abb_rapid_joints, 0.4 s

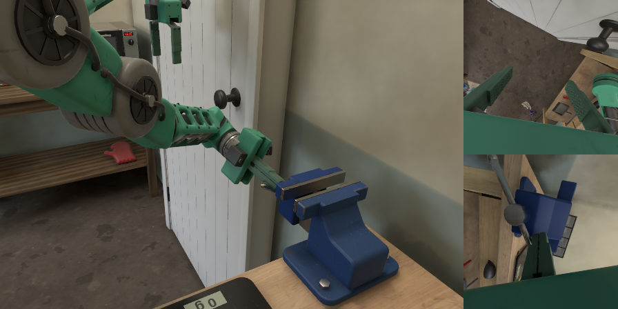R joints -33 6 32 30 50 152 122, 405 -212 965, 2 -98 -18, 42 -16 89, 0. L joints 6 -29 82 63 115 154 109, 428 279 1127, 0 0 -100, 0 -100 0, 104. Torso joints 472. Base. Camera -23 -593 1335, 55 69 -47, 79 -61 2
T_ROB_R: MoveAbsJ [-33.2,5.5,32.3,29.7,50.3,152.1,122.2], vmax, fine, tool0;
T_ROB_R: g_MoveTo 0.0;
T_ROB_L: MoveAbsJ [5.8,-29.3,81.6,62.6,115.2,153.5,109.4], vmax, fine, tool0;
T_ROB_L: g_MoveTo 104.0;
Set_torso [471.9];
Set_base [0.0,0.0,0.0];

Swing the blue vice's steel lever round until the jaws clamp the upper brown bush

T_ROB_R: MoveAbsJ [-32.8,10.1,19.6,35.6,68.2,142.4,136.2], vmax, fine, tool0;
T_ROB_R: g_MoveTo 0.3;
